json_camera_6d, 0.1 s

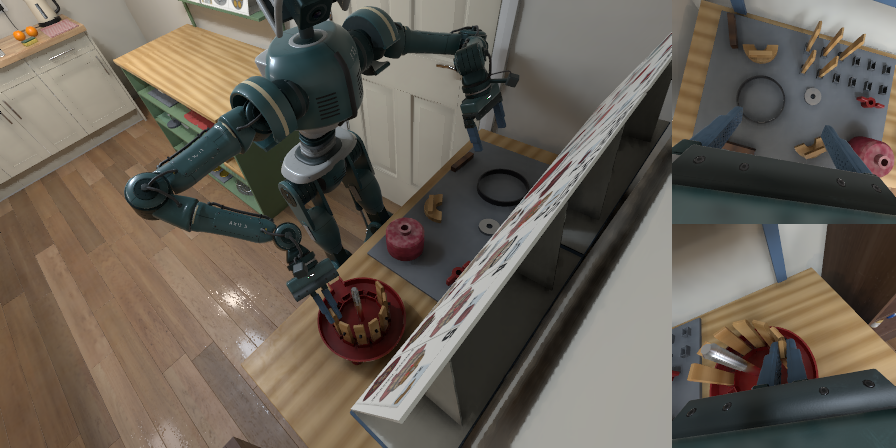R -5 209 788, 51 86 0, -84 50 -23, 9. L 420 -243 944, 45 76 47, -69 62 -36, 110. Base. Camera 1701, -16 -63 -76
{"right": {"position": [-0.005, 0.209, 0.788], "rotation": [0.196, -0.121, -0.973, -0.836, 0.497, -0.230], "gripper": 0.009}, "left": {"position": [0.420, -0.243, 0.944], "rotation": [0.569, 0.160, -0.806, -0.691, 0.624, -0.364], "gripper": 0.110}, "base": [0.000, 0.000, 0.000]}

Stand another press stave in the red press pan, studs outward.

{"right": {"position": [-0.005, 0.212, 0.792], "rotation": [0.196, -0.120, -0.973, -0.837, 0.497, -0.230], "gripper": 0.000}, "left": {"position": [0.420, -0.242, 0.944], "rotation": [0.569, 0.160, -0.806, -0.691, 0.624, -0.364], "gripper": 0.110}, "base": [0.000, 0.000, 0.000]}
